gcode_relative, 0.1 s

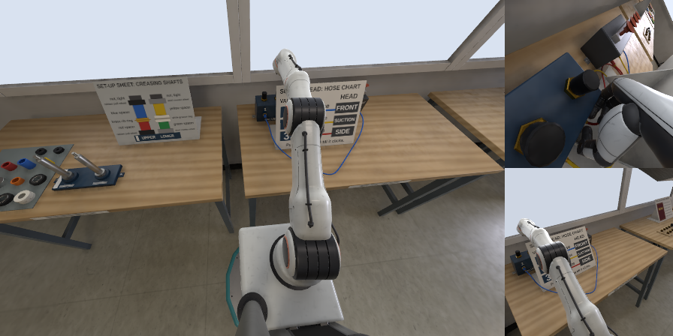R 752 -146 889, -24 19 -95, 5 -98 -21, 7, tips 25 46 155, 25 88 157, 9 61 105, -15 57 94, -30 55 84. Base. Camera 14 149 1518, 56 -5 -83, -10 -100 0

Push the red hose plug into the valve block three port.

G91 G1 X1.3 Y0.3 Z-2.3 A0.7 B-1.0 C-0.7 S7.2
